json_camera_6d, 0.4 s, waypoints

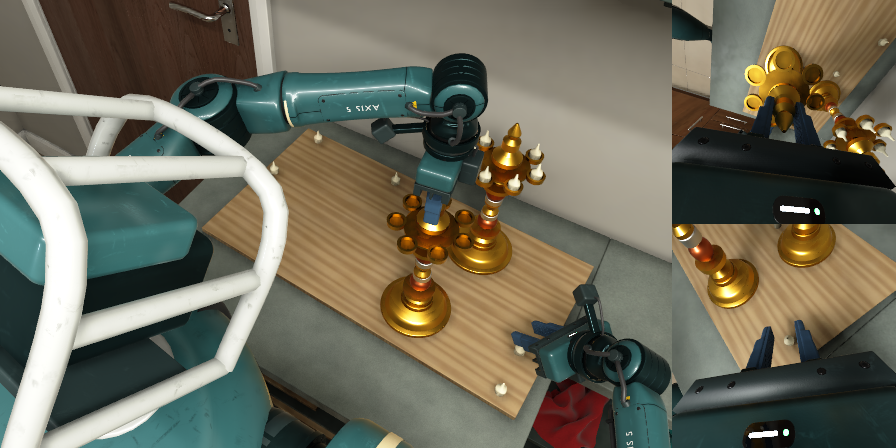R 306 174 951, -34 -4 94, 88 -36 30, 30. L 141 -24 848, 0 63 78, 40 -71 57, 28. Base. Camera 927, 0 -63 -78
{"right": {"position": [0.306, 0.174, 0.951], "rotation": [-0.330, -0.930, -0.160, 0.882, -0.364, 0.299], "gripper": 0.030}, "left": {"position": [0.141, -0.024, 0.848], "rotation": [-0.916, -0.312, 0.251, 0.400, -0.714, 0.574], "gripper": 0.028}, "base": [0.000, 0.000, 0.000]}

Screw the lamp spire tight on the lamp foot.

{"right": {"position": [0.306, 0.175, 0.951], "rotation": [-0.330, -0.930, -0.161, 0.882, -0.364, 0.299], "gripper": 0.030}, "left": {"position": [0.140, -0.024, 0.848], "rotation": [-0.697, -0.558, 0.451, 0.717, -0.544, 0.437], "gripper": 0.009}, "base": [0.000, 0.001, 0.000]}
